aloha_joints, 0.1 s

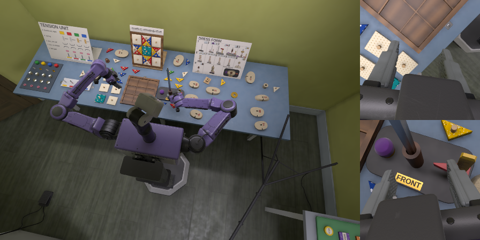R joints 94 38 65 122 -133 -59 97, 501 -22 94, 62 36 -70, 50 -87 0, 74. L joints 165 84 26 115 -41 -102 1, 440 356 242, 13 -22 -97, -86 -52 0, 58. Torso joints 745. Base. Camera -170 -205 1331, 35 7 -93, 18 -98 -1
[2.878, 1.464, 0.458, 2.016, -0.710, -1.777, 0.020, 0.62, 1.641, 0.661, 1.130, 2.123, -2.316, -1.035, 1.689, 0.78, 0.745, 0.000, 0.000, 0.000]

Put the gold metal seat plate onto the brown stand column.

[2.874, 1.462, 0.457, 2.015, -0.715, -1.770, 0.017, 0.62, 1.715, 0.872, 1.057, 2.193, -2.271, -0.925, 1.517, 0.78, 0.746, 0.000, 0.000, 0.000]
